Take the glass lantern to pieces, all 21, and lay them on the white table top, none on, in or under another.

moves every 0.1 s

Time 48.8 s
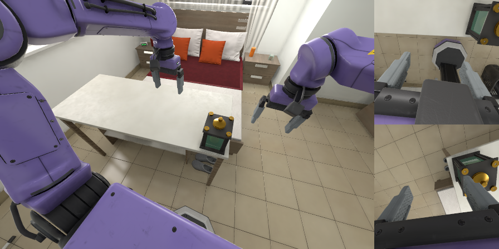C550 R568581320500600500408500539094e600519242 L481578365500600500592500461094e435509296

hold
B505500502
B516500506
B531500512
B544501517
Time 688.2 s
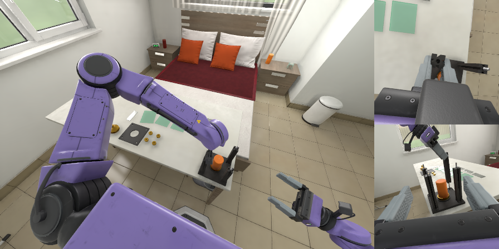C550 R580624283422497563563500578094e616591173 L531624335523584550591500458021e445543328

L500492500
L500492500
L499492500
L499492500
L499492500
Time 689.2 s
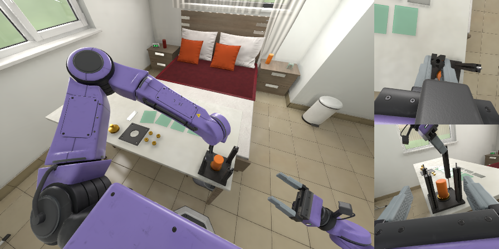C550 R580624283422497563563500578094e616591173 L531617335523584549591500458021e443540327

L499492500
L499492499
L500492499
L500493498e498501500
L499493499e498500499
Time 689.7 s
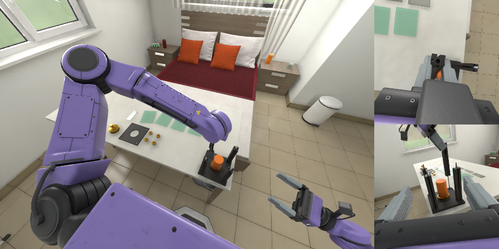C550 R580624283422496563563500578094e616591173 L531614335523584550591500458021e442538326

L499493499e498499499
L499493498
L499493498
L499493498
L499492498
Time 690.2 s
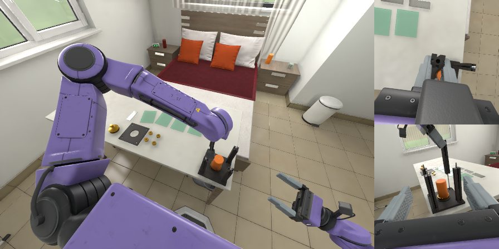C550 R580624283422496563563500578094e616591173 L531611335523584550591500458021e441537325

L499492498
L499492498
L500493499
L500493499
L500492499
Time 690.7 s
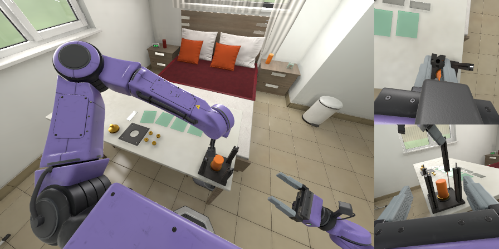C550 R580624283422497563563500578094e616591173 L531608335523584550591500458021e441536324

L500492499
L500492499
L500493500
L500493500
L500493500
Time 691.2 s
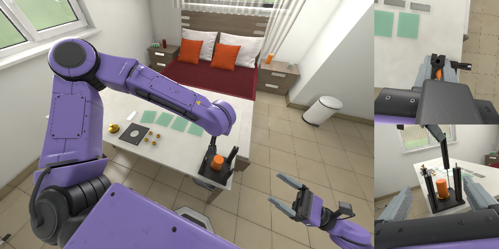C550 R580624283422497563563500578094e616591173 L531605335523584549591500458021e440534324

L500493500
L500493500e498500500
L500492500e498500500
L500492500e498499499
L500492500e499498498
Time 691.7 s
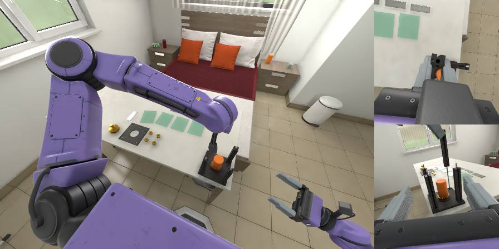C550 R580624283422497563563500578094e616591173 L531602335523584549591500458021e439534323

L500492499
L500493499
L500493499
L500493499
L501492499
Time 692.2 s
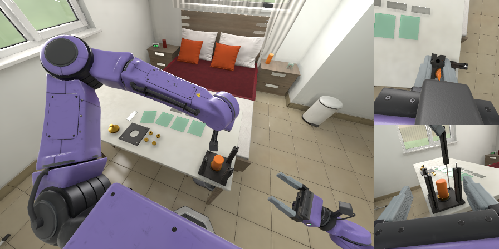C550 R580624283422497563563500578094e616591173 L531599335522584550591500458021e439532322

L501492499
L501492500
L500492500
L500492500
L499492500
